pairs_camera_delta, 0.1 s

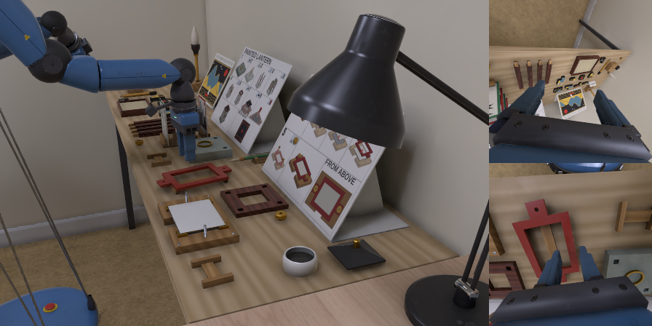R -158 -26 1341, 2 93 37, -46 -32 83, 35. L -513 -315 1632, 22 43 88, -42 -77 48, 94. Base. Camera 541, -3 -93 -37

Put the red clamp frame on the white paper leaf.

R: position x=+0 y=+14 z=+7 rotation rx=+0.2 ry=-0.4 rz=-0.2 | L: position x=+0 y=+0 z=-1 | base forward=+0 left=+0 turn_left=+0.0
